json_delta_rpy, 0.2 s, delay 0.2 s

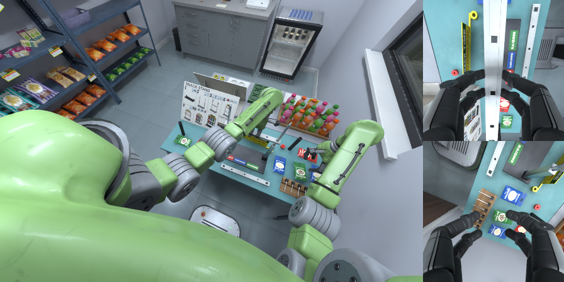R 508 -303 302, 0 1 -100, 90 44 0, 42, tips 19 -29 146, 18 29 147, -18 28 146, -18 -29 146. L 606 -16 253, 0 0 -100, -100 1 0, 21, tips 18 18 146, 18 -19 146, -18 -19 146, -18 18 145. Base. Camera 97 26 915, 47 21 -86, 40 -92 0

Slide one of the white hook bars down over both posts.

{"left": {"position": {"x": -0.6, "y": -0.6, "z": -8.9}, "grip": 0.04}}
